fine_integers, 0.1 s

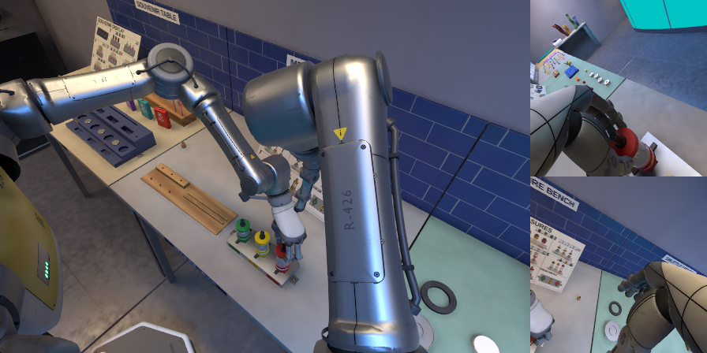R 600 -208 500, 0 0 -100, 100 0 0, 104, tips 9 -10 133, 25 112 135, 7 113 135, -11 113 131. L 610 -91 126, -2 0 -100, 0 100 0, 36, tips 14 -24 134, 26 -76 135, 7 -75 135, -11 -47 60. Base. Camera 331 -461 892, 35 60 -72, 87 -50 1
60028,-20752,49966,-22195,-22203,17,10370,877,-993,13308,2488,11226,13491,651,11268,13534,-1137,11309,13134,60951,-9122,12566,61,-31233,-60,3554,1414,-2351,13391,2584,-7578,13538,660,-7473,13519,-1068,-4698,6011,0,0,0

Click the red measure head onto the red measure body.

60017,-20738,49970,-22192,-22203,18,10370,878,-985,13311,2491,11221,13493,655,11266,13535,-1140,11305,13136,60965,-9104,12536,62,-31231,-43,2094,1264,-4001,12941,2434,-6627,13288,660,-6722,13269,-1067,-4705,6013,-3,-2,-1
